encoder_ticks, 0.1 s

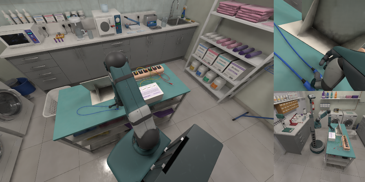R joints 14 44 134 -37 16, 486 -82 12, 8 15 -99, 90 -45 0, 13, tips 17 27 107, 18 67 108, 6 43 74. Torso joints 668. Base. Head -44 50. Camera -4 120 815, 46 -44 -77, -69 -72 0
2208,2553,3573,1632,2226,13,17,27,107,18,67,108,6,43,74,668,0,0,2048,1552,2622

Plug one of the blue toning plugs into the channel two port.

2203,2576,3561,1620,2227,13,17,27,107,17,67,108,6,43,74,668,0,0,2048,1551,2622
